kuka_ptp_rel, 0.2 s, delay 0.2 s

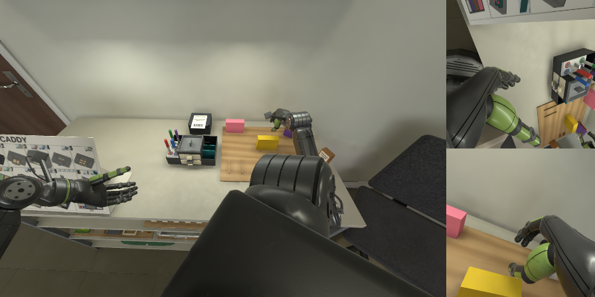R joints -27 25 72 108 31 -62 20, 180 -718 130, 28 -22 -94, 33 -89 30, 38, tips 15 20 124, 24 73 125, 7 73 125, -10 40 66, -21 39 60. L joints 63 10 -65 74 92 -72 110, 464 -144 183, -43 -88 -20, -28 -8 96, 96, tips 15 12 123, 21 -106 124, 4 -106 125, -13 -107 122, -28 -104 102. Torso joints 452. Base. Head -58 47. Camera 64 -70 621, 36 -58 -73, -85 -53 0

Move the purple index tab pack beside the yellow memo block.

R: PTP_REL {A1 0.97, A2 7.81, A3 0.47, A4 -11.25, A5 -3.27, A6 -5.17, A7 2.42}
R: GRIP(37.5)
L: PTP_REL {A1 -0.02, A2 0.06, A3 0.02, A4 0.05, A5 0.02, A6 -0.01, A7 -0.02}
